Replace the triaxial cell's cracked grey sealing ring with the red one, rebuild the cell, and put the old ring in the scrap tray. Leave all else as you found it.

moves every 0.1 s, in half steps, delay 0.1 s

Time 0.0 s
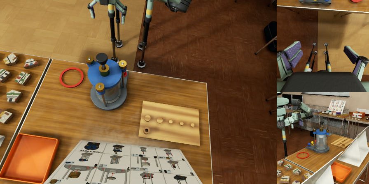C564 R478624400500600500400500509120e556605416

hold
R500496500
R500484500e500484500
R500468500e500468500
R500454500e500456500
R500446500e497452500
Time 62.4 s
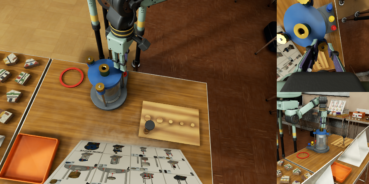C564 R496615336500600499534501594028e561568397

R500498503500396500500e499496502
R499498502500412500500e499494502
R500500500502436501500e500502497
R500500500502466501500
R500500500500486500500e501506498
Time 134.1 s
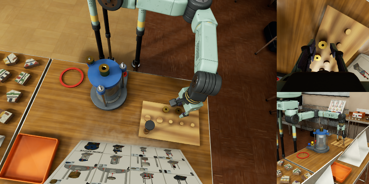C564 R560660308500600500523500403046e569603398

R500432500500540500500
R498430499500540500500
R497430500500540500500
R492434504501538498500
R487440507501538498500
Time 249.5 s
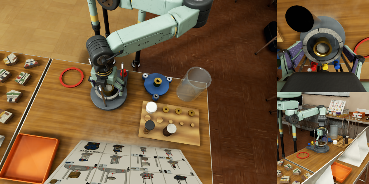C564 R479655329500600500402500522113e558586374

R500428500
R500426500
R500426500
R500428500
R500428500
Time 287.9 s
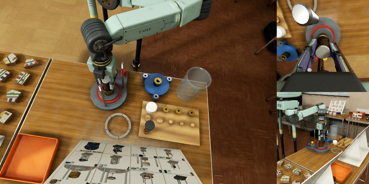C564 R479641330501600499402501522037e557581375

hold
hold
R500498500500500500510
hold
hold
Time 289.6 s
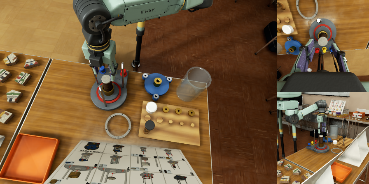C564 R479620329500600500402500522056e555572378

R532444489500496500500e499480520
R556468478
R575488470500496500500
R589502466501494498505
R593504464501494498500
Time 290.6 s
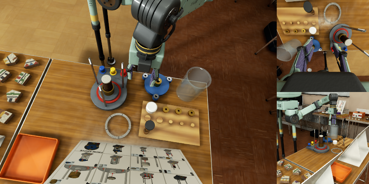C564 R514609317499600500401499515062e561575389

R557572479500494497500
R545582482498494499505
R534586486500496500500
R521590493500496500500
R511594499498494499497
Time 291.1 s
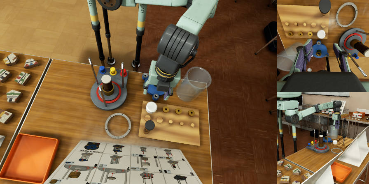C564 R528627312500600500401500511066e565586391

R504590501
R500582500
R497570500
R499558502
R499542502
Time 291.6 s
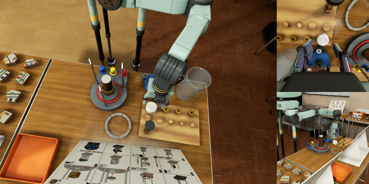C564 R529650312500600500400500508063e568597393

R498528499
R498520499
R501514498
hold
R500502500
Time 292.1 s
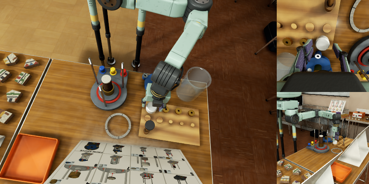C564 R529658311500600500400500508063e568601393

hold
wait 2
R500510500
R499520502500500500503
R499528502500500500503
R500530500500500500495
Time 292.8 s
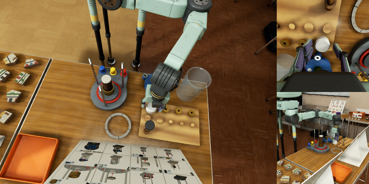C564 R529661312500600500400500508066e568602393

R503528500
R502522501
R500512500
R500504500
hold
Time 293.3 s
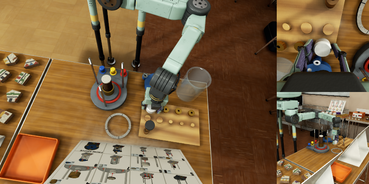C564 R529666312500600500400500508059e568605393

R500500500500500500487
hold
hold
hold
hold
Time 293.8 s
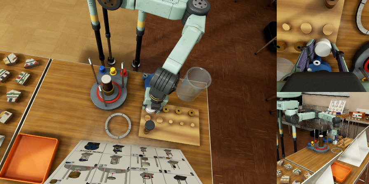C564 R529666312500600500400500508049e568605393

hold
R502492501500500500496
R502482501
R500466500
R498454499
R500442500
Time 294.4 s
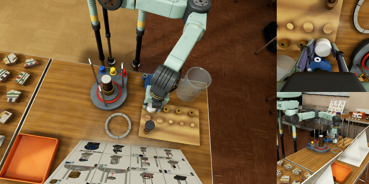C564 R529661312500600499400500508049e568603393

R502430501
R499420502
R499414502
R497412500500502500500
R496414502502504501500
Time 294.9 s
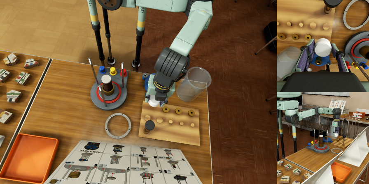C564 R529641312500600499400500508049e567594393

R490416503503504500500
R483422505501504498500
R473422509500504500500
R462426513500504500500
R455432515500504500500
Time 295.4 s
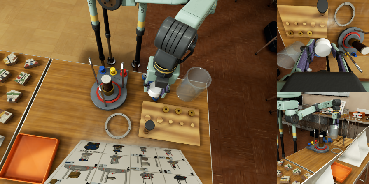C564 R524620314500600499401500512049e565583392

R449436516500504500500
R440452521502504501500
R430470524502504501500
R425488527
R420492531500504500500e486476486
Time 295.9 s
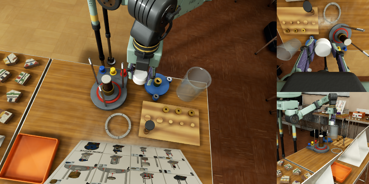C564 R509608319500600500401500515049e561574388

R421494532500504500500
R418494532502504501500
R419498528500504503500
R424500524500504503500
R441506520500504500500e481484479
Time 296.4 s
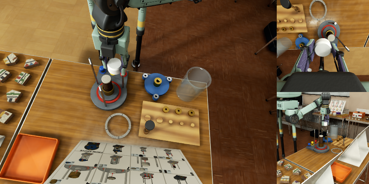C564 R490606326501600500402501518049e556569383

R458516515502504501500
R475528509502504501500
R488538506
R495544503499502502500
R499542502
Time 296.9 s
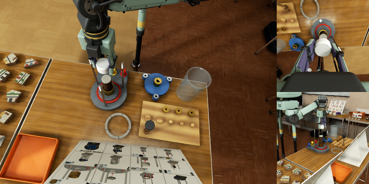C564 R480613330500600500402500522049e553568378

R501534498
R500524500
R498518499
R498514499
Re499496502
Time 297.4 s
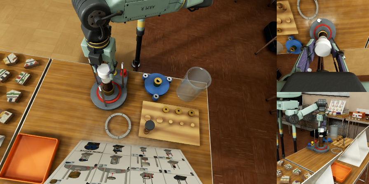C564 R479620330500600500402500522049e555572378

R500502500
hold
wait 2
R502510501
R503520502
R503526502
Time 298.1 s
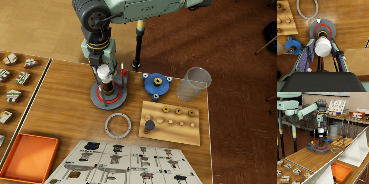C564 R479621330500600500402500522049e555572378

R502526501
R499526502
R500524500
R500520500
R502514501
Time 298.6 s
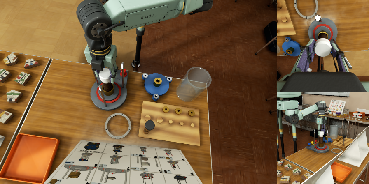C564 R480628330500600500402500522049e556575378

R500512500
R501512498
R500512500
R500510500
R500510500
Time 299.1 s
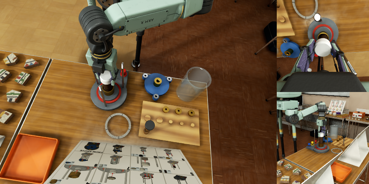C564 R480632330500600500402500522049e557577377

R501510498
hold
R500502500
hold
hold
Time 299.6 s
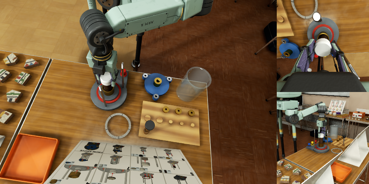C564 R480634330500600500402500522049e557578377

hold
R500502500
R498502499
hold
R498502499
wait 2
R500502500500500500514
R500502500500500500504
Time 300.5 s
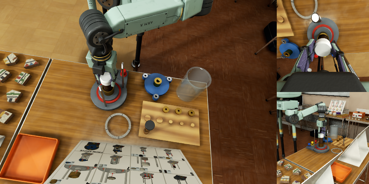C564 R480634330500600500402500522049e557578377

hold
hold
R500500500500500500511
hold
hold
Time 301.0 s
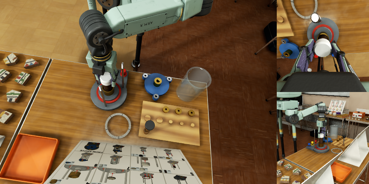C564 R480634330500600500402500522053e557578377

hold
hold
hold
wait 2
R499488502
R499476502500500500504
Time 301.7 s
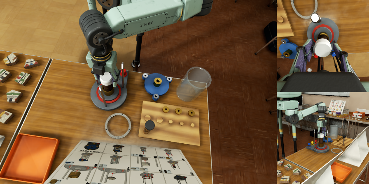C564 R480634330500600500402500522064e557578377

R499460502
R500446500
R500430500e489464507
R503420500
R508420499
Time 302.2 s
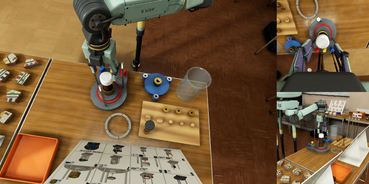C564 R479620330500600500402500522068e555573378

R518426499500500500507
R544450496500494500500
R569476496501488498513e521502545
R591494495501484498500
R595500496500482500512
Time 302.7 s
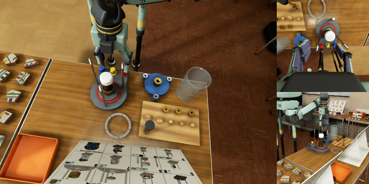C564 R491607329500600500401500517082e557568384

R598502496500482500500
R602504497500484500513e525518556
R602504497501484498500
R604506498501482498509
R600510503500482500500e515514552
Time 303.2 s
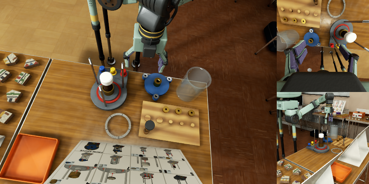C564 R514607328500600500400500503099e564574399

R595510509498484499505e506488563
R594510513500484497500e503486561
R597510513500484497506
R597514513500484500500
R594512513500484500506
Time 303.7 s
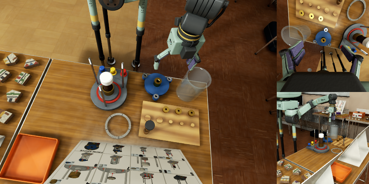C564 R542610331500600500401500486112e566575413

R596514515500482497500e504510534
R598516514500482497505
R594518513501484498500
R587522510500484500500
R565538508498484499500
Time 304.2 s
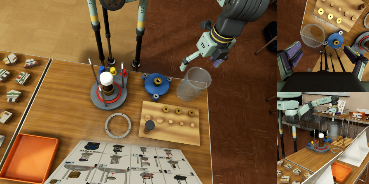C564 R567614335499600500404500472120e568579420

R542552505500484497500
R519558502500484497500
R506554499500484500500
R500544500500490500500
R500530500
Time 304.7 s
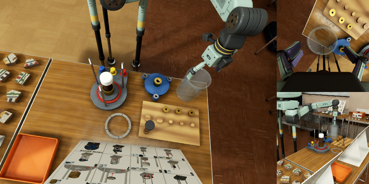C564 R575628335500600500409500458120e570586423

R500522500
R500516500
hold
hold
hold
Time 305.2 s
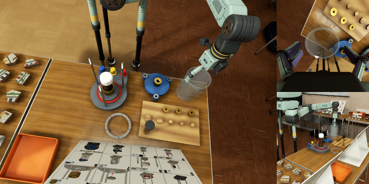C564 R575632335500600500409500458120e570589424

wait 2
R501508498
R503516500
R503524500
R503528500
R501530498
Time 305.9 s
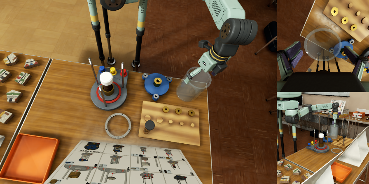C564 R575636335500600500409500458120e570590424

R500528497
R500524500
R500520500
hold
hold
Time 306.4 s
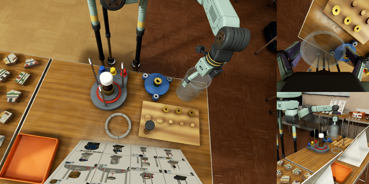C564 R575642335500600500409500458120e571593424

R500500500
R500500500500500500483
hold
hold
hold
hold
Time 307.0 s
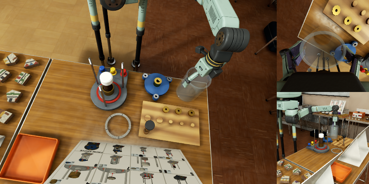C564 R575642335500600500409500458109e571594424

hold
hold
R500500500500500500493
R500500500500500500504
hold
hold
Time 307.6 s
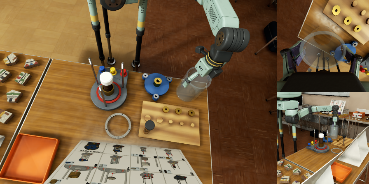C564 R575642335500600500409500458107e571594424

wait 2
R500490500
R501480498
R500466497
R501454498
R502440501
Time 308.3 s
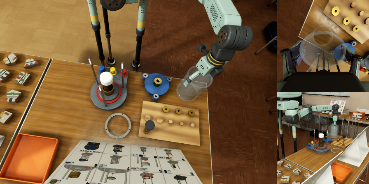C564 R575639335500600500409500458107e571592424

R500432500
R492428497498504499500
R482428491500510500500
R464438484500512500500
R451446479500514500500
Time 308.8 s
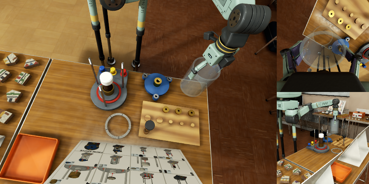C564 R575624334500600499409500460107e569584422

R440454476500514500500
R437454470500514500500
R432456467500512500500
R432458467500512500500e487466459
R431458468500514500500
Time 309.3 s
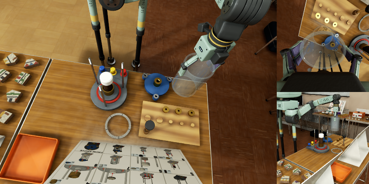C564 R561611328500600500404500471107e567577413

R433458472500514500500
R431458478500512500500
R430460485500512500500
R429458490500514500500
R427458488499514502500e484488462
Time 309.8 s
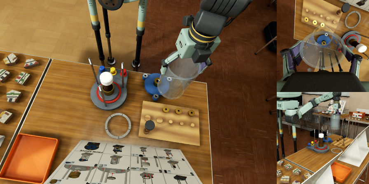C564 R543601321501600500402501482107e563569402

R427458488499512502500
R427460488500512500500e482492452
R429460490500512500500
R427462493500514500500
R429464500500514500500
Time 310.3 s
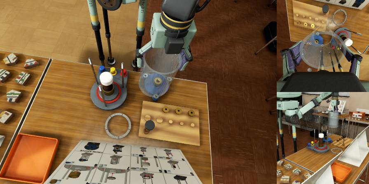C564 R524590318501600500400501494107e558566391

R428470504500514500500
R425480514500512500500
R424490522500512500500
R422494527499514502500e484484488
R424494529500514503500
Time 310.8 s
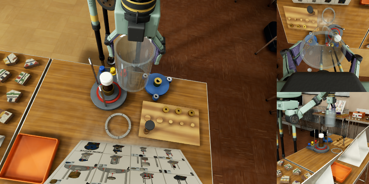C564 R502583320501600500400501507107e552561384

R429496528502512501500
R436496526500512500500
R447496522500514500500e484488488
R455494518500512500500
R466496514502508501500
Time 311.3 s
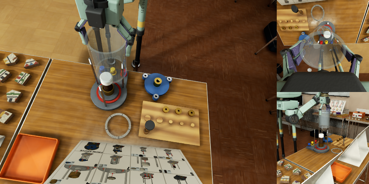C564 R485583327501600499402501519107e548557381

R476496511
R489496507
hold
R500498500
hold
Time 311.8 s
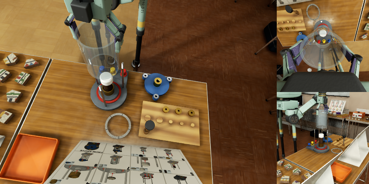C564 R479582329500600500403500522107e546556379

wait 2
R500506500
R500516500
R502528501
R502538501e512514504
R502548501
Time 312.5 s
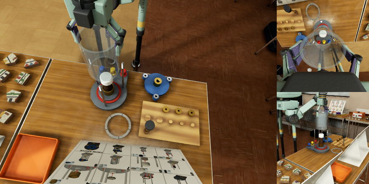C564 R479587329500600500403500522107e547558379

R502556501
R500562500
R498564499e516524500
R500566500
R502562501
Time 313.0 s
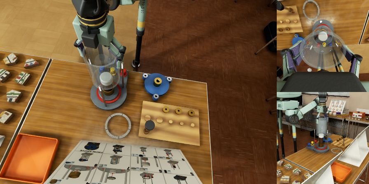C564 R480603329500600500403500522107e551564379

R502560501
R500562500
R500560500e510520497
R499558502
R500548503
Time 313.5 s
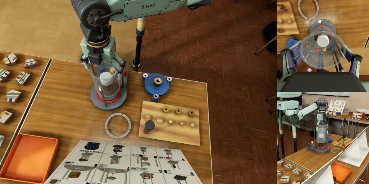C564 R480620329500600500403500522107e554571378

R499536502
R500524500
R500516500
R500512500
R499510502
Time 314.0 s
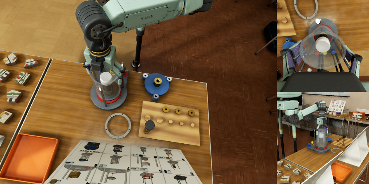C564 R480629329500600500403500522107e556575377

hold
hold
hold
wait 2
R500502500
R500508500
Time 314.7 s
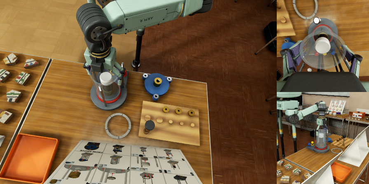C564 R479630329500600500403500522107e556576377

R500510500
R500510500
R502510501
R502510501
R500510500
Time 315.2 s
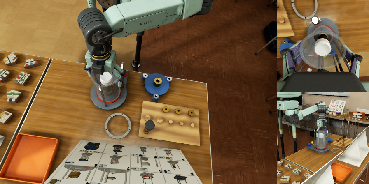C564 R479633329500600500403500522107e556577376

R500508500
R500504500
hold
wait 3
R500504500500500500514
R500502500
